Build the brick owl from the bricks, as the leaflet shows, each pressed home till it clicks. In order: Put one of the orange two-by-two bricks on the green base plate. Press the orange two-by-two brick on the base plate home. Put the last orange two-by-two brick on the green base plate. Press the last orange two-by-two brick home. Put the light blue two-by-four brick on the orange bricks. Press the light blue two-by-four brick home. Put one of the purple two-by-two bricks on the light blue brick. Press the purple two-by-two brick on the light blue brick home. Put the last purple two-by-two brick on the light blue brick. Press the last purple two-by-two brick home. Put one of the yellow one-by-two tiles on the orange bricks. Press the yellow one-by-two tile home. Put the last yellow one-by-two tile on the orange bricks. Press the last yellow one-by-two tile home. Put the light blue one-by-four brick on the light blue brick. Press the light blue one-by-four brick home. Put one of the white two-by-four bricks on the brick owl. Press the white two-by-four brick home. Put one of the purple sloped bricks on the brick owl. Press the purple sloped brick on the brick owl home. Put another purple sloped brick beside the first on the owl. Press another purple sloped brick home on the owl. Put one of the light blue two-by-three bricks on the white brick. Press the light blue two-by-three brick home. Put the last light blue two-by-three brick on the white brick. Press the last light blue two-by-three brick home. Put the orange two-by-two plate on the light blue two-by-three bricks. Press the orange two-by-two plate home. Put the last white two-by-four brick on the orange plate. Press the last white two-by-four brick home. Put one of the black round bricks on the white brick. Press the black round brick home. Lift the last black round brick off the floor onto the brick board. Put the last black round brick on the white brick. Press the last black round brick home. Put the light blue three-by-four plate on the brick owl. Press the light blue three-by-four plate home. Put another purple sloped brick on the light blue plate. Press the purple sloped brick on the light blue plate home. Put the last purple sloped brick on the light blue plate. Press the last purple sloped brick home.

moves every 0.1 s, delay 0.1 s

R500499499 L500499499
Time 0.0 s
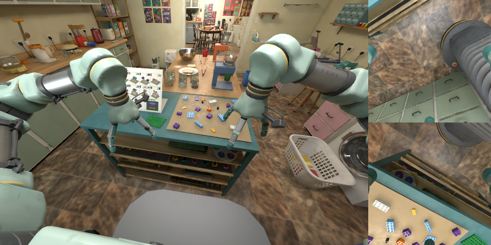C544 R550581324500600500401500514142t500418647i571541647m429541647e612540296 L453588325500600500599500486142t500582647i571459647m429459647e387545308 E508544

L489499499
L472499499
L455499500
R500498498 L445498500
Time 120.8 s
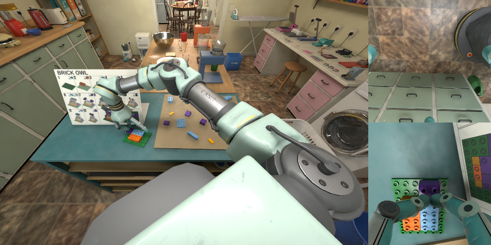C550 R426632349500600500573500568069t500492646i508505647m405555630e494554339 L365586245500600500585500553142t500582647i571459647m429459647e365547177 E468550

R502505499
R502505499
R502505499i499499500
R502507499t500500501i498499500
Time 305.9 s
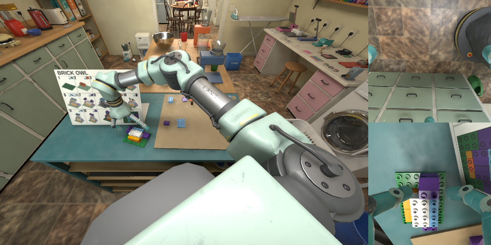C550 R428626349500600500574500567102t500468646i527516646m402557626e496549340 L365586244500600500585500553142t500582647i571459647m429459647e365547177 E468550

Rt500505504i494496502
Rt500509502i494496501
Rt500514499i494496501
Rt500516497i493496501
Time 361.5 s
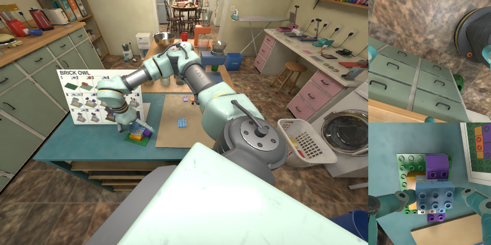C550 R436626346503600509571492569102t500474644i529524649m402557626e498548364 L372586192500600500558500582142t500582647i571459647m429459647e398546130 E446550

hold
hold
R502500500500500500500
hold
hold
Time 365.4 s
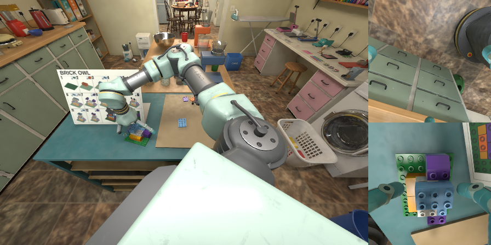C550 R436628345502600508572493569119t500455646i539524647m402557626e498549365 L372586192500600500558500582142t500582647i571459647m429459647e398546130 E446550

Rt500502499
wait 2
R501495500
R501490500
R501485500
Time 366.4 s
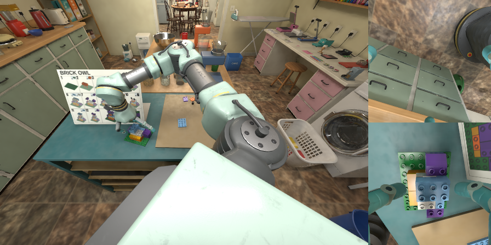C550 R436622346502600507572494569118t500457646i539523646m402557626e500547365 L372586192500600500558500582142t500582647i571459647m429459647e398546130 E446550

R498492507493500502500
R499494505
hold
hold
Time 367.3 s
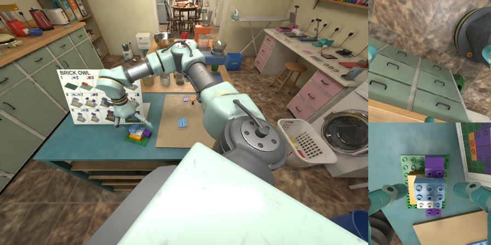C550 R435620347500600501572500569110t500464647i534520648m402557626e502547366 L372586192500600500558500582142t500582647i571459647m429459647e398546130 E446550

Rt500507503i494496502
Rt500511501i494496502
Rt500513500i493496502
Rt500514498i492495500
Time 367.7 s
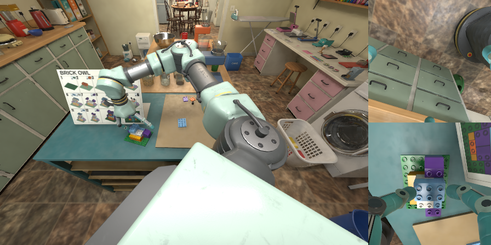C550 R435620347500600501572499569097t500476650i528516651m402557626e502547365 L372586192500600500558500582142t500582647i571459647m429459647e398546130 E446550

Rt500515497i490494499
Rt500512497i489494498
Ri489494498
Ri489494497
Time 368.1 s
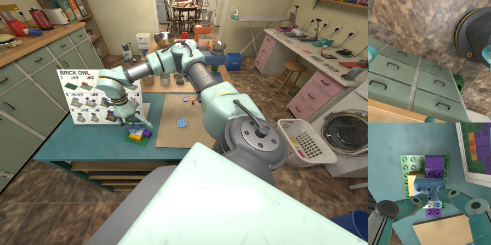C550 R435620347500600501572499569077t500491647i516509649m402557626e502547365 L372586192500600500558500582142t500582647i571459647m429459647e398546130 E446550

Ri491495497
hold
hold
R500502500
R500505500
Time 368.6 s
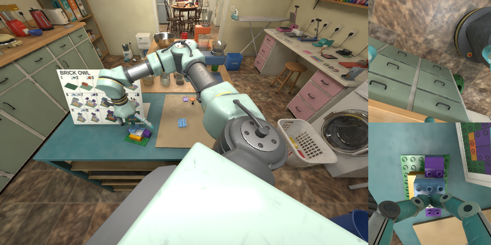C550 R435620347500600501572499569071t500492646i508504647m402557626e502547365 L372586192500600500558500582142t500582647i571459647m429459647e398546130 E446550

R500506500
R501506500
R501505500
R501505500
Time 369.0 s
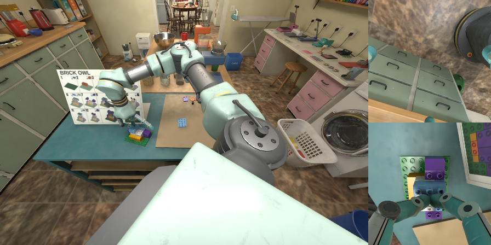C550 R435622347500600501572499569071t500492646i508504647m402557626e501548365 L372586192500600500558500582142t500582647i571459647m429459647e398546130 E446550

R501505500
R501505500
R501505500
R502507499i499499500
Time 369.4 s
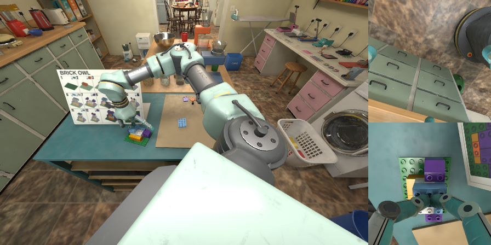C550 R434624347500600501572500569070t500492646i507504646m402557626e501549365 L372586192500600500558500582142t500582647i571459647m429459647e398546130 E446550

R502509500t500499501
R502510500i500498501
R502511500t500498502i501498502
R503511500
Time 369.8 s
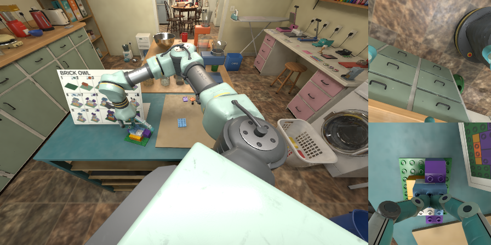C550 R434625348499600501572500569069t500493646i506505646m402557626e500549366 L371586192500600500558500582142t500582647i571459647m429459647e398546130 E446550

Ri503497502
R503512500
R503512500499500499500
hold
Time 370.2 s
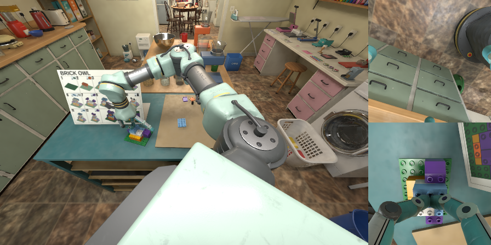C550 R433625348499600501572500569069t500493647i506505647m402557626e500550366 L371586193500600500558500582142t500582647i571459647m429459647e397546131 E446550

hold
R503509500
R503506500
R503503500
R502500500
R502497500
R502494499t500499499i502500499
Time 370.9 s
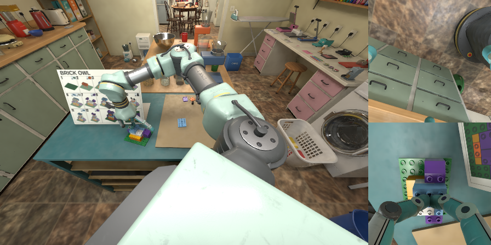C550 R434624348500600500572500569069t500492647i506504647m402557626e500549366 L371586193500600500558500582142t500582647i571459647m429459647e398546130 E446550

R502492499t500500499
R502488499i500501499
R504483499
R506477498
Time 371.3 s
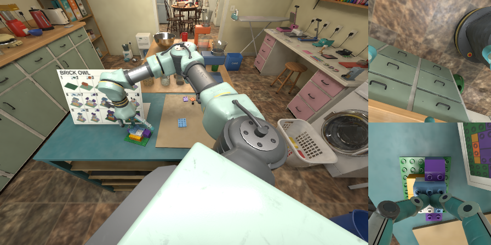C550 R435622347500600500572500569071t500491647i507504646m402557626e501547365 L372586192500600500558500582142t500582647i571459647m429459647e398546130 E446550

R508472498
R508472498
R506479499
R505488499
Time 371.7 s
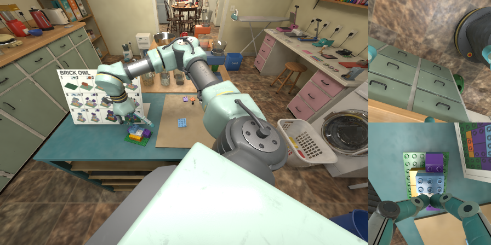C550 R436614347500600500572500569071t500492646i507504647m402557626e504543366 L372585192500600500558500582142t500582647i571459647m429459647e398546130 E446550

hold
hold
hold
Rt500490500i507504500
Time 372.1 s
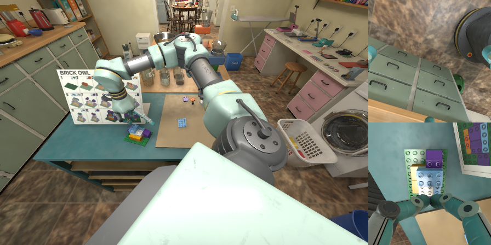C550 R437613347500600500572500569071t500492646i507504647m402557626e504542366 L372586192500600500558500582142t500582647i571459647m429459647e398546130 E446550

Rt500492499
Rt500491498i507504499
R501499500t500488500i507504499
Rt500486501i507504500
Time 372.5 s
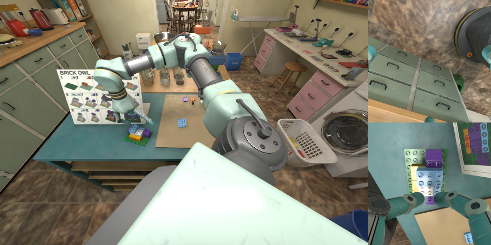C550 R437613347500600500572500569085t500479645i515509646m402557626e504542366 L372586192500600500558500582142t500582647i571459647m429459647e398546130 E446550

Rt500484502i509505501
Rt500484501i510505501
Rt500488500i510506501
Ri510506500
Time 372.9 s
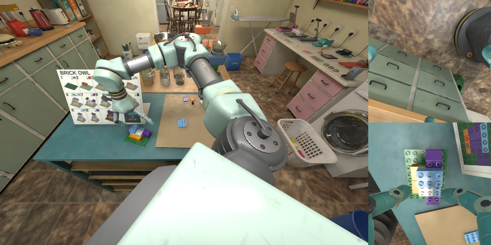C550 R437613347500600500572500569106t500460647i526515647m402557626e504542366 L372586192500600500558500582142t500582647i571459647m429459647e398546130 E446550

Ri510506500
Rt500499500i508505500
hold
hold
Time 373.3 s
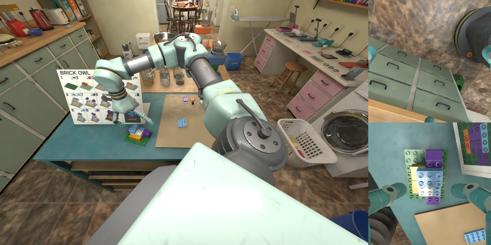C550 R437613347500600500572500569116t500457647i536521647m402557626e504542366 L372586192500600500558500582142t500582647i571459647m429459647e398546130 E446550

hold
R508499502500502500500t500501500
R516499504500503500500
R526499508500504500500
R535500510500505500500t500501499
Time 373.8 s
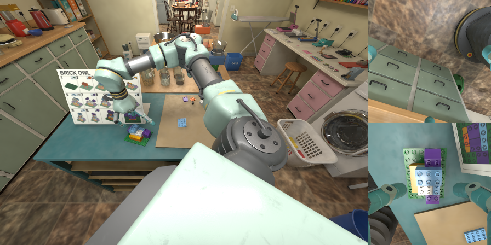C550 R439613347500600500573500568116t500458647i537522647m402557626e507542367 L372586192500600500558500582142t500582647i571459647m429459647e398546130 E446550

R543500514500507500500
R550500516500508500500
R555500518500509500500
R557500518500509500500
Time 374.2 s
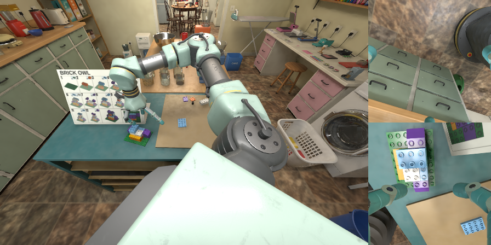C550 R452613352500600500578500563115t500459646i537522647m402557626e522543369 L372586192500600500558500582142t500582647i571459647m429459647e398546130 E446550

R557501518500509500500
R557501518500509500500
R557501518500509500500
R557501518500509500500
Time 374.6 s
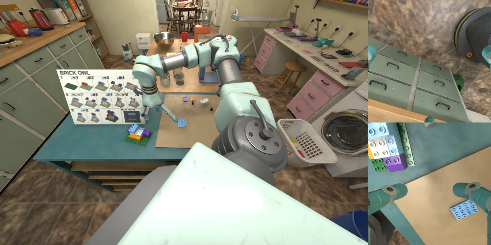C550 R469613358500600500584500555115t500459646i537522647m402557626e541545369 L372585192500600500558500582142t500582647i571459647m429459647e398546130 E446550

R556501520500509500500
R555501522500508500500
R553502525500508500500
R552503527500507499500
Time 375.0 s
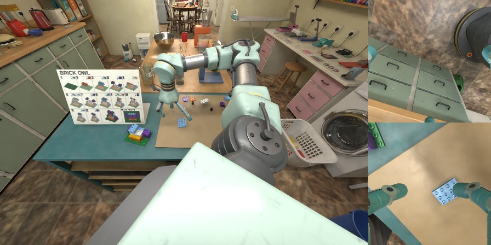C550 R486614365499600500588501547115t500459646i537522647m402557626e559548365 L372585192500600500558500582142t500582647i571459647m429459647e398546130 E446550

R552503529500507499500
R552503530500507499500
R551503530500508500500
R551503529500507500500
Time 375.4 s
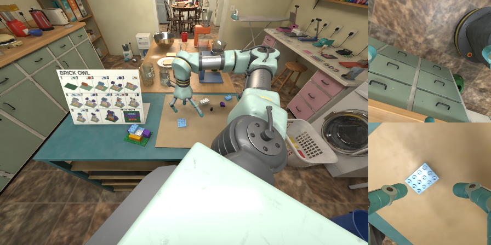C550 R502615374500600500592500539115t500459646i537522647m402557626e572551359 L371585192500600500558500582142t500582647i571459647m429459647e398546130 E446550

R551502529500508500500
R551502529500507500500e528511481
R551502529501507500500
R552503528501507499500
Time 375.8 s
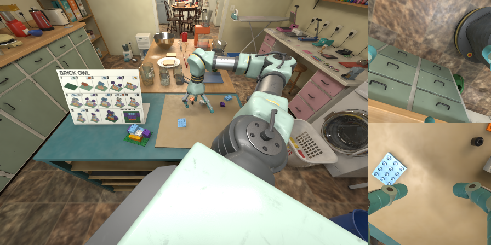C550 R517616384499600500595501532115t500459646i537522647m402557626e582555353 L371585192500600500558500582142t500582647i571459647m429459647e397546130 E446550

R552503528501508499500
R552503528500508500500e515508486
R552503528500507500500
R551502528500507500500
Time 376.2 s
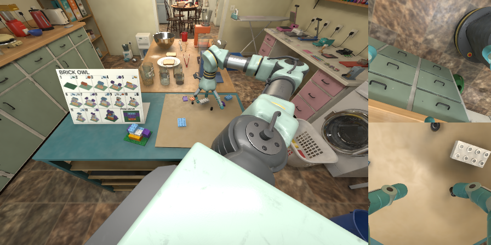C551 R537616387499600500598501521115t500459646i537522647m402557626e591555340 L369583191500600500560500580142t500582647i571459647m429459647e394544128 E446550

R551503528500507499500
R551502529501507499500
R551503529501507500500
R551503529501508500500e499501501
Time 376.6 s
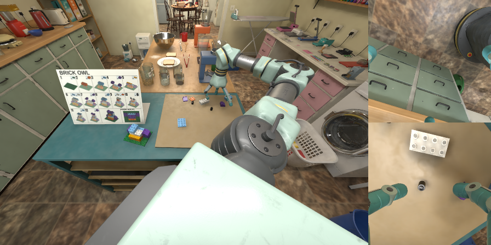C551 R553617396500600500599500514115t500459646i537522647m402557626e593555338 L369584191500600500560500580142t500582647i571459647m429459647e394544128 E446550

R551503529501508500500
R551502529500508500500
R551503529500507499500
R549503528500507499500
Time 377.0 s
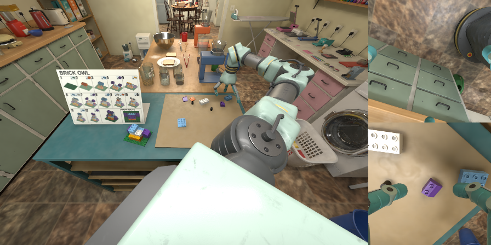C551 R569619406499600500600501505115t500459646i537522647m402557626e591555340 L369584191500600500560500580142t500582647i571459647m429459647e394544128 E446550

R543506524501506499500
R535509519501505499500
R524512512
R514514507
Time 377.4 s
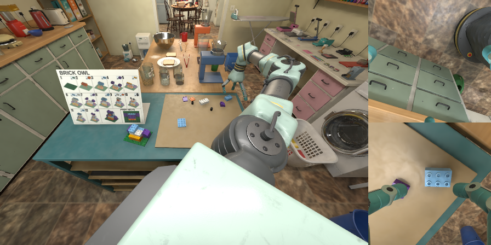C551 R582622413500600499600500499115t500459646i537522647m402557626e586554344 L369584191500600500560500580142t500582647i571459647m429459647e394544127 E446550

R507511502501501500500
R503506500
hold
R501499499
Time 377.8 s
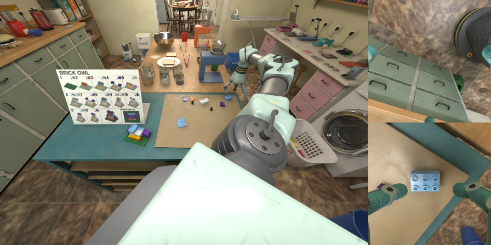C551 R584625415500600500600500498115t500459646i537522647m402557626e584554345 L369584191500600500560500580142t500582647i571459647m429459647e394544127 E446550

hold
hold
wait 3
R499498498
R498498497
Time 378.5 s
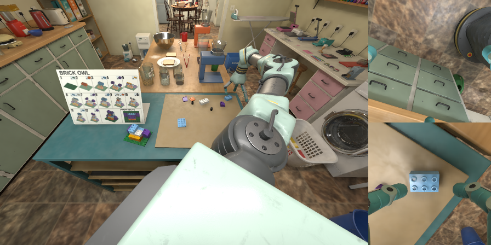C551 R584625415500600500600500498115t500459646i537522647m402557626e584554345 L369584191500600500560500580142t500582647i571459647m429459647e394544127 E446550

hold
hold
hold
hold
